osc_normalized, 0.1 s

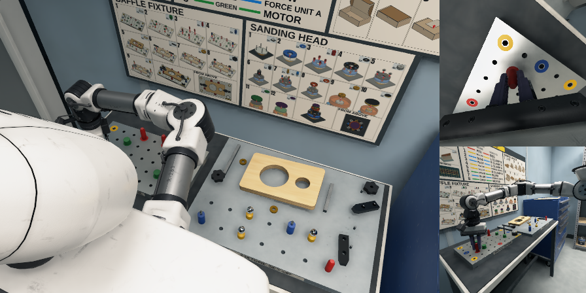R 633 430 52, 0 1 -100, 70 71 1, 17. Base. Camera 97 -208 887, 62 27 -74, 39 -92 0

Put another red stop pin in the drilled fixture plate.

[0.000, 0.000, 0.000, 0.000, 0.000, 0.000, 0.34, 0.000, 0.000, 0.000]
